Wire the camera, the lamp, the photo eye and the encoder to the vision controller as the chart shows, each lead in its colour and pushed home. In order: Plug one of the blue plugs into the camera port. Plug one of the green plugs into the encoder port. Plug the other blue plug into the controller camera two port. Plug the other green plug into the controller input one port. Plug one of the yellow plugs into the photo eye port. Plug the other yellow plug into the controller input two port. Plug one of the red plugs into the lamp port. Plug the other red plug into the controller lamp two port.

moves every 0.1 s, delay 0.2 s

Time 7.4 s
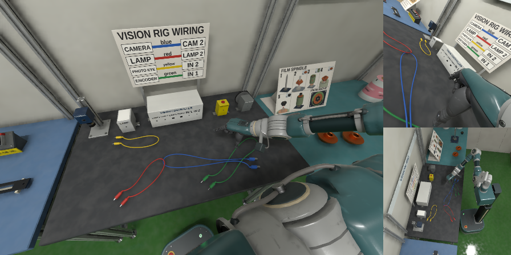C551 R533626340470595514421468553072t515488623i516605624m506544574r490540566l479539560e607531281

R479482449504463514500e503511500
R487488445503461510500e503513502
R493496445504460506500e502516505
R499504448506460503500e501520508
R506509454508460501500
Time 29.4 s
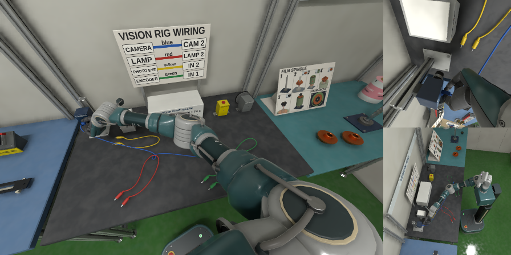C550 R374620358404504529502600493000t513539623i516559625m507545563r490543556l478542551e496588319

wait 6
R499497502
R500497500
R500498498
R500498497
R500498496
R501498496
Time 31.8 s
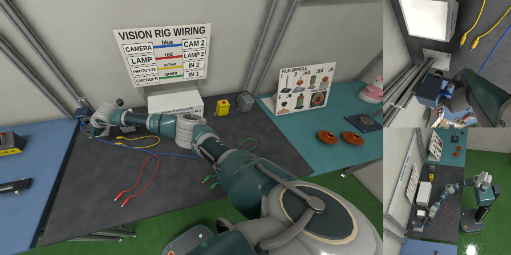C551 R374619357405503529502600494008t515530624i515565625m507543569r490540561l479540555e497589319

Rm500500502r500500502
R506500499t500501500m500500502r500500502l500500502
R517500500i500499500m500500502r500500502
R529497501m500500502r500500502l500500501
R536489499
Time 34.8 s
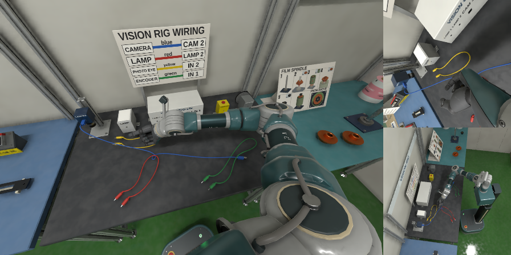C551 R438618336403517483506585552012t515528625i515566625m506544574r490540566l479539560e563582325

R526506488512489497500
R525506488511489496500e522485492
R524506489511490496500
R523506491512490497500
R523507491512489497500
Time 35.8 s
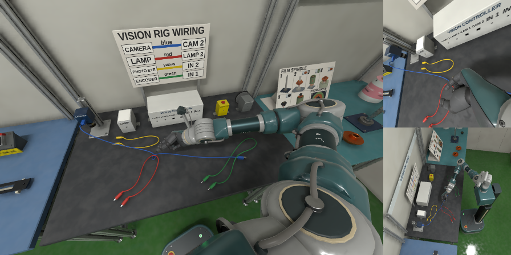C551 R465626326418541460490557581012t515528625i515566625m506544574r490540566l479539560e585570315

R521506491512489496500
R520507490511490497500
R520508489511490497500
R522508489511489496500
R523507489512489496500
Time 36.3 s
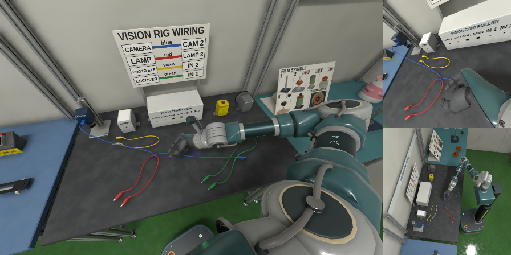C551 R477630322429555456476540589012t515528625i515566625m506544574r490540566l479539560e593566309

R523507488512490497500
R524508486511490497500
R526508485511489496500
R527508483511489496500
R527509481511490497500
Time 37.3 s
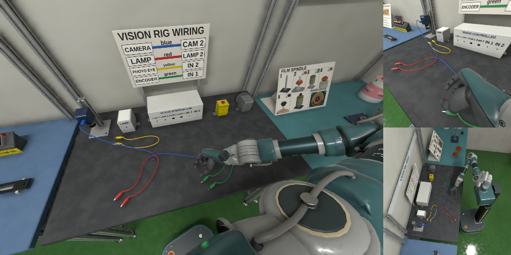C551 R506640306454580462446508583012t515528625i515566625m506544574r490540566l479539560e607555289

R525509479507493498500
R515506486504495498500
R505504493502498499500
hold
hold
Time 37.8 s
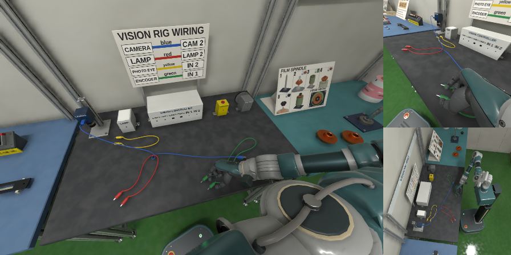C550 R520644297462587468436500577012t515528625i515566625m506544574r490540566l479539560e612549276

hold
hold
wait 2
R499501500
hold
hold
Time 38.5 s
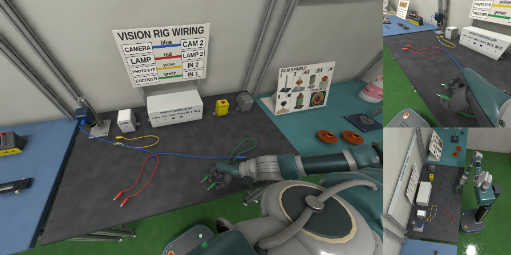C550 R520644296462587468436500577012t515528625i515566625m506544574r490540566l479539560e613549275

hold
R498502500
R498504500
R498506501
R499508500
R499509499
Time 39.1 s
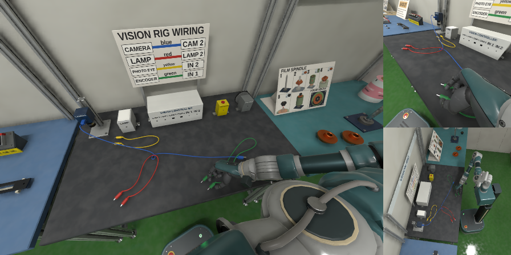C550 R520645297462587468436500577012t515528625i515566625m506544574r490540566l479539560e613550275

R498510498
R498509499500501500500
R498509500
R499507500
R499505499
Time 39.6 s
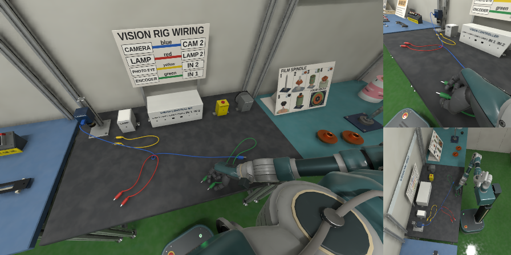C550 R519650297461587468436500577012t515528625i515566625m506544574r490540566l479539560e613555276

hold
hold
hold
R500503499500500500500t498499500
R501504499t498502500i500499501
Rt498505500i500497501
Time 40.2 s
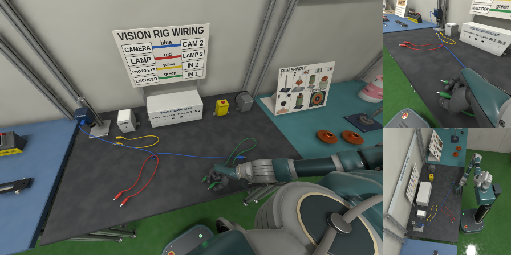C550 R519651297461586468436500577011t517529624i515566625m506544574r490540566l479539560e612557276

Rt498504500
Rt498505500i500495500
Rt498505500i500493500
Rt498505500
Rt498506499i500492499
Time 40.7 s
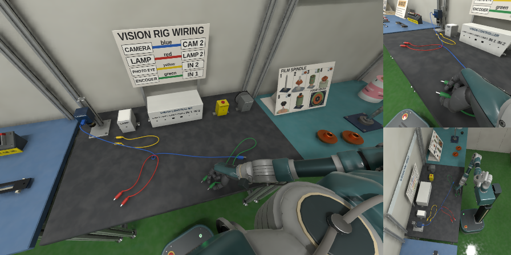C550 R519651297460586468436499577007t517532625i516564626m506544574r490540566l479539560e613557276

Rt499506499i501491499
Ri501491499
R502505499t499506498i501491497m500500499r500500499
R502504499t500517494i503481492m500500497r500500497l500500498
R501501499t502527487i505471485
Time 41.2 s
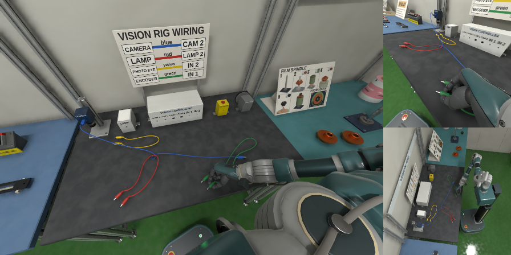C550 R519651297460586469436499577000t516536625i516558627m506544574r490540566l479539560e613557276

R501497499t502529486i506470485m500500497r500500497l501500497
R501492500t503530486m500500497r500500497
R501488502t502524490i504476489m500500497r500500497l501501497
R503488505t501514495i502485494m500500497r500500497
R504490507t502511496i502488495m500500497r500500497l500500498
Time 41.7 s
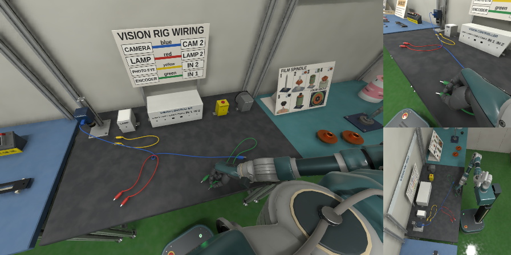C550 R520649298461586468436500577000t515543622i517551624m506544570r490540562l479539556e613555276

R503494507t500496502i499503502m500500503r500500502l500499502
R502497504t500500502i500499501m500500507r500500506l500499505
Rt500501501
Ri501496499l500500503
R499500499t502515495i503484494m500500499r500501499l500501499
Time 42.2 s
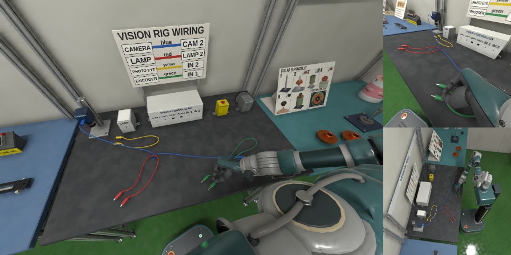C551 R522645301461586468436500577000t515540625i516553626m506544573r490540564l479539558e612548278

Rt503525489i505474488m500500497r500500497l500500497
Rt504530485i506470484
Rt504528486i504472485m500500497r500500497l501500497
Rt504519492i503481491m500500497r500500497
Rm500500497l500501498
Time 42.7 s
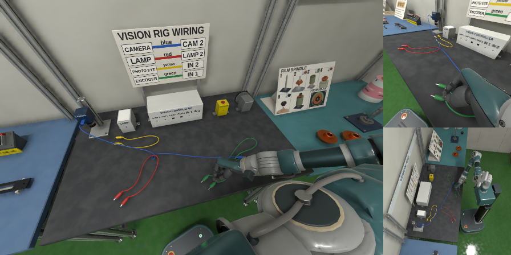C550 R522645301461586468436500577000t512543624i517550625m506544572r491540563l479539557e612547278

Rt505520491i503479490m500500497r499501497l500501498
Rt506528486i505471484m500500497
R499497499m500500497r500501498l500501498e499497501
R499490499m500500497r500501498l500501498e499490501
R499482499m500500497r500501498e499481501
R499475499m500501498e499474501
R499474499i505473485m500501498r500501499l500501499e499473501
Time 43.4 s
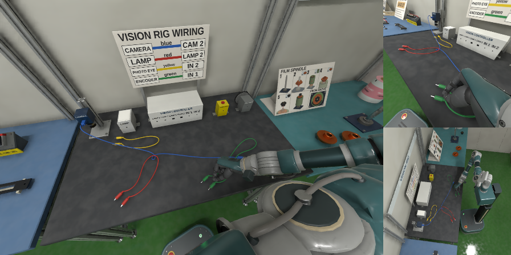C551 R522645301461586468436500577000t510544623i517549625m506544565r490541558l479541552e612547278

R499476499r500501499e500475501
R499479499e500477501
R499482499e500481501
R499489499e500488502
hold
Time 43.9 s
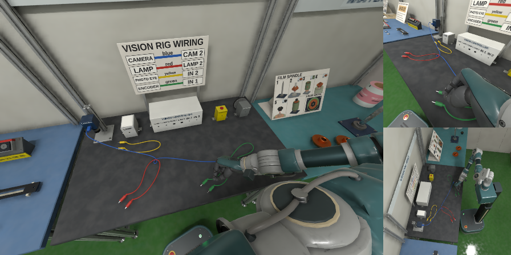C550 R522643301461586468436500577000t510544623i517549625m506545563r490543556l478542551e611546278

R499500499
hold
hold
hold
hold
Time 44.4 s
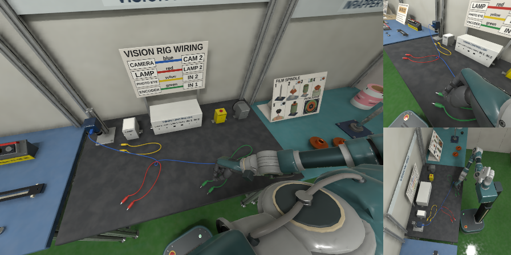C550 R522645301461586468436500577000t510544623i517549625m506545562r490543556l478542551e612548278

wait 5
R498500498498501500500
R497499498496504501500
R496498498493506503500
R495497498491509504500
R494496498488511504500
R492495498486514505500
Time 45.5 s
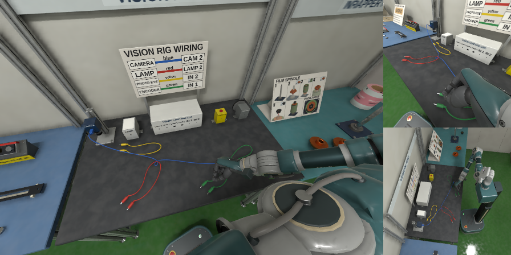C550 R521645301458584465440503580000t510544623i517549625m506545562r490543556l478542551e611547278

R492495498483516506500
R491493499481518507500
R491493500478520507500
R490492501475522508500
R490492502473524509500
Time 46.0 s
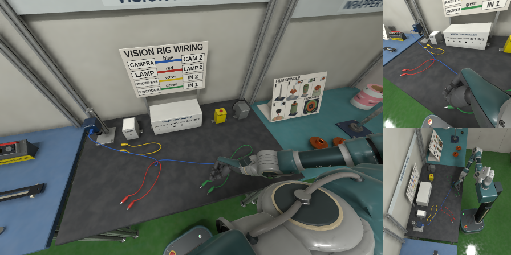C550 R518641300440568457461522589000t510544623i517549625m506545562r490543556l478542551e611548279

R491493504471526509500e499500503
R491493506469527510500
R492493507467529510500
R493494508465531510500
R495495510464532511500
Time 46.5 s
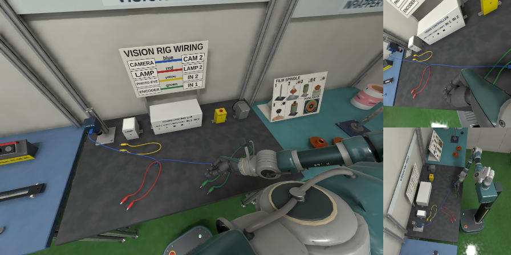C550 R513635303413535464493562578000t510544623i517549625m506545562r490543556l478542551e610547281

R496497511463533512500
R498500511462534512500
R499502511460534512500
R501504509459535512500
R503506508459536512500
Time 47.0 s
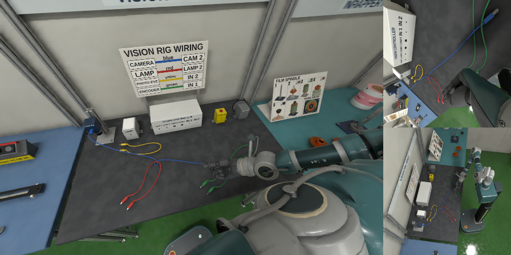C550 R511632311401504509506597522000t510544623i517549625m506545562r490543556l478542551e610547283

R504508506458537513500
R505510504458537513500
R505511501458537513500
R505512499458537513500
R505513496459537513500e498501505
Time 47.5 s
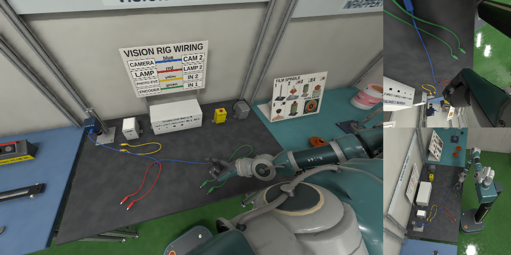C550 R515636318425513565474584453000t510544623i517549625m506545562r490543556l478542551e609547284

R505513494460536512500
R503512491461536512500
R502510490462536512500
R501509488463535512500
R500508488465534511500e498501503
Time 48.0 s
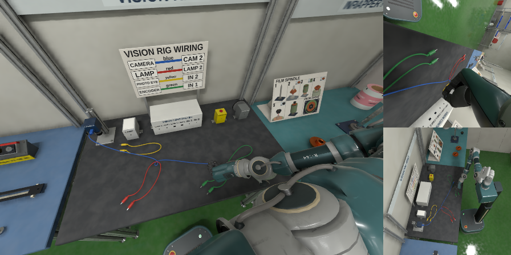C551 R520645316468556576422530445000t510544623i517549625m506545562r490543556l478542551e609549286

R499507488466533511500
R498506487468532510500
R497504488470531509500
R497503489472529509500e498499503
R497502490474528508500
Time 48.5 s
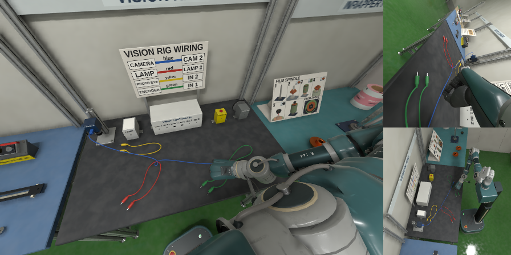C551 R522651309490591540401490497000t510544623i517549625m506545562r490543556l478542551e608550287

R496502491476526507500
R495500493479524506500
R496500493481521506500
R497500494483518505500
R497500495486516504500
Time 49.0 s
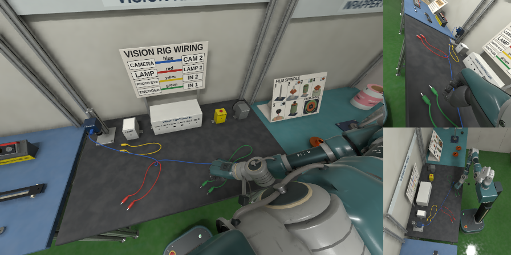C551 R521652303486599501414487550000t510544623i517549625m506545562r490543556l478542551e607551288

R497500496488514503500
R497500496490511503500
R498500497493508502500
R498500498495506501500
hold
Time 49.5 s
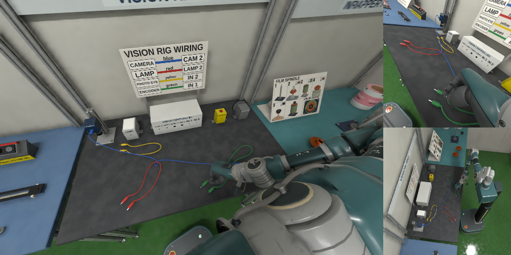C550 R519653300476595481432497574000t510544623i517549625m506545562r490543556l478542551e607552289

R499499499
hold
hold
hold
Rt508525489i503481491
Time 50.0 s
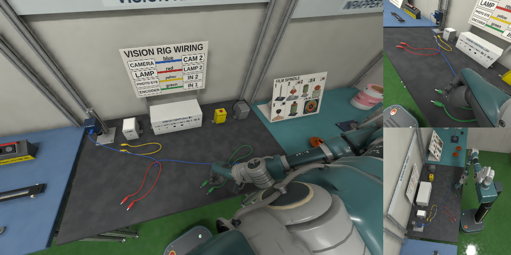C550 R519652299474594478436500577000t510544623i517549625m506545562r490543556l478542551e607552289

Rt507514495i502490496m500500501
Rt503486504i498520504m500499505r500499502l501499501
Rt503467504i497539502m500500507r500497503l501498503
Rt497446499i497551498m500499509r500499505l501497504
Rt502456497m500499507r500499504l500499504
Rt503473496m500500502l500499503
Rt504490498i500510497m500500502r500500502
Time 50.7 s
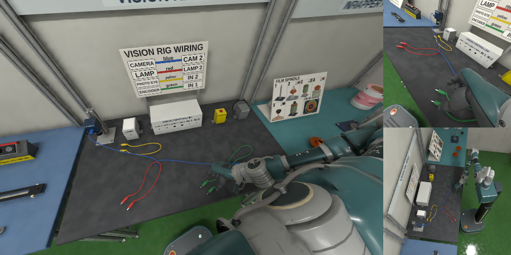C550 R519653299474594478436500577046t512505627i515590628m506544571r490541560l479540554e607552289

Rt501496499r500500502l500500502
Rl500500502
R499500499t500504501i500495501r500500503l500500503
R499502499t500510501i500489501
R499504498t500511501i500488500
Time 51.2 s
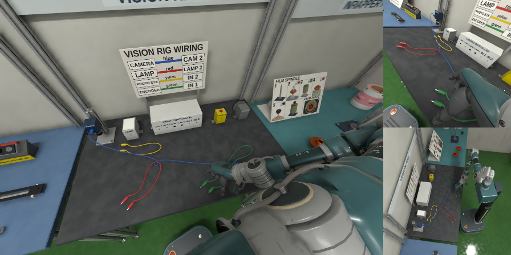C550 R519653299474594478436500577070t515488623i516603625m506543574r490540564l479539558e607552289

R499506498t500511500
R499507497t500510495i500493491
R499508497t500512488i500489483
R499508496t500512483i500489483
R500508496t501509486i501490490
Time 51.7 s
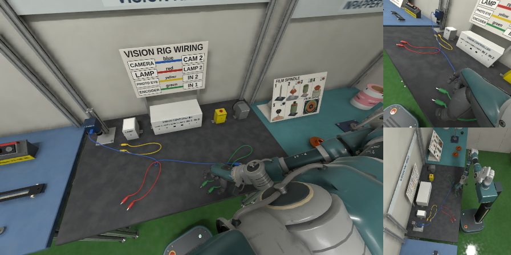C550 R519655299474594478436500577044t516506622i516585621m506543574r490541566l479539560e607554289

R500508496t501511492i501490497
R500508497t501511498i501490500
R500507497t501510500i501495500
R500505497t500503500i500499500
R500504498t500501499i501496498m500500499r500500499l500500499
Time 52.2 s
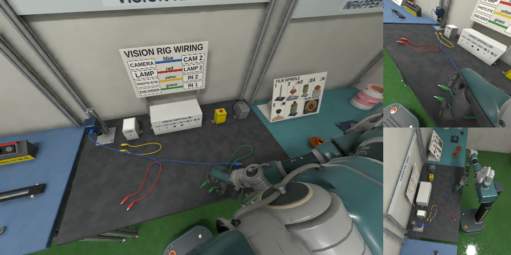C550 R519660297474594478436500577018t517523607i517568608m506543574r490541566l479539560e606557291

Rt499496500i500498500m500500501r500500501l501500500
Rt500502500m500500501
Rt500504499i500497499m500500499r499500500
Rt500501500i500500501m500501500r499500500
Rt501500500i500499500m500501500l499500500
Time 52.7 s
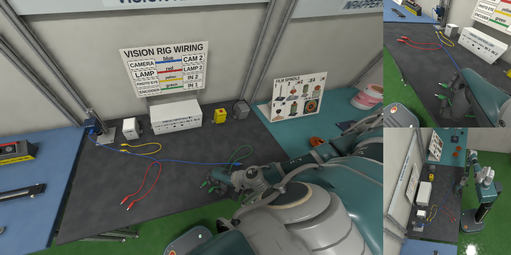C550 R520661297474594478436500577014t517525607i517566608m506543575r490540566l479539560e606558291

Rt501500501i500502501m500500501
Ri500501500r501500500
Rt500501500
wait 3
R499499500
hold
R498499499
hold
Rt500502500i500498500
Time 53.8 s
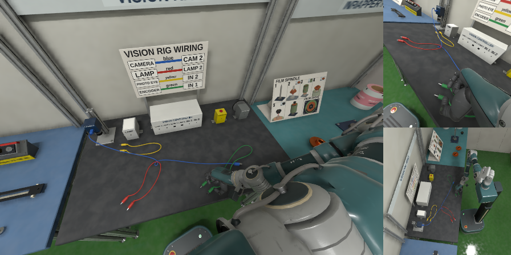C550 R520661297474594478436500577012t518528607i518566608m506544574r490540566l478539560e606558291

R499501499t500502499i500498499
R499503499501500499500t500501500i500499500
R499506499502499497500t500501499i500499499
R499509499503498497500t500504499i501496499m500500498r500500498l501500498
R499510499503498497500t500499500i500499500m499500500r499500500l501500500
R500509498503499497500t500502500i500498500m500500499r499500500l501500500
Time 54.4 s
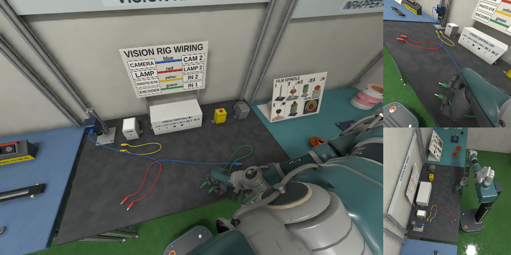C550 R520663297475595479436500577010t518529606i518565607m506544574r490540566l478539560e606559292

R499509498503499497500t500499501i500501501m500500501r500500501l500500501
R499510498503498496500i500501501
R499508499
R499505499501499498500
hold
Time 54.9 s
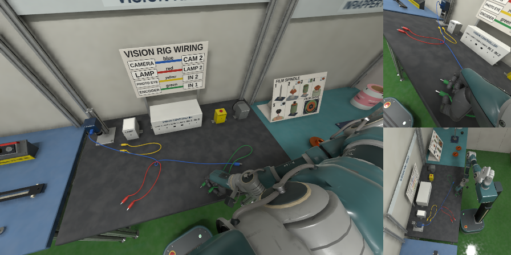C550 R520668297481597484434500575008t518531606i518563608m506543574r490540566l479539559e604564293

hold
hold
R499500499
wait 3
R499502499
R499505498
R499506498
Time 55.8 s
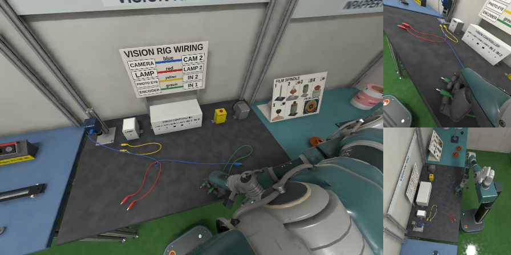C551 R520669297483597484433500574008t518530606i518564608m506543574r490540566l479539559e604566294

R500506499
R501505499501500500500
R501504498
R500504498
R500504498
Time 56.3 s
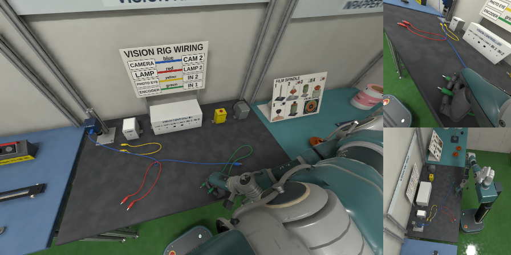C551 R520672296483597485433500574008t518530606i518564608m506543574r490540566l479539559e603568294

hold
hold
hold
hold
Rt500505500i500495500
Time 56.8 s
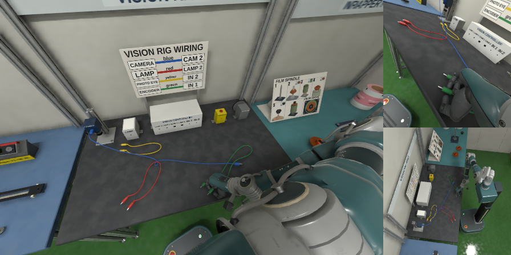C550 R521674296483597485433500574008t518530606i518564608m506543574r490540566l479539559e603569294

hold
Ri501495500
Ri501495500
Rt500497499i500499499
Rt500500499i500497498m500500498r500500498l500500499
